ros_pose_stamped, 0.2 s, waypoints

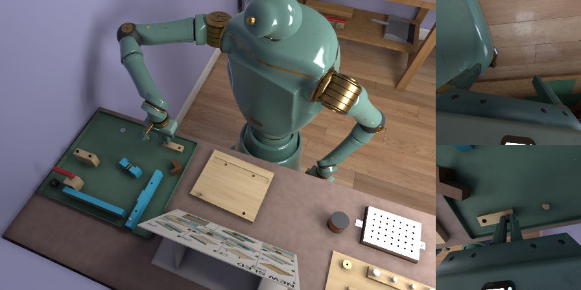R 460 -206 859, 0 0 -100, 31 -95 0, 9. L 21 302 416, 0 0 -100, 0 100 0, 110. Base. Camera 815 397 1871, -39 -36 -85, -65 76 -3
right_pose: {position: {x: 0.4599, y: -0.2057, z: 0.8585}, orientation: {x: 0.987, y: 0.158, z: -0.001, w: 0.002}}
right_gripper: {position: 0.0085}
left_pose: {position: {x: 0.0212, y: 0.3020, z: 0.4160}, orientation: {x: 0.000, y: -1.000, z: 0.000, w: 0.001}}
left_gripper: {position: 0.1100}
base: {forward: 0.0000, left: 0.0000, turn_left: 0.000}

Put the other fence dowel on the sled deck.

right_pose: {position: {x: 0.4599, y: -0.2057, z: 0.8645}, orientation: {x: 0.987, y: 0.164, z: 0.001, w: -0.002}}
right_gripper: {position: 0.0000}
left_pose: {position: {x: 0.0206, y: 0.3030, z: 0.4151}, orientation: {x: 0.001, y: -1.000, z: 0.000, w: 0.001}}
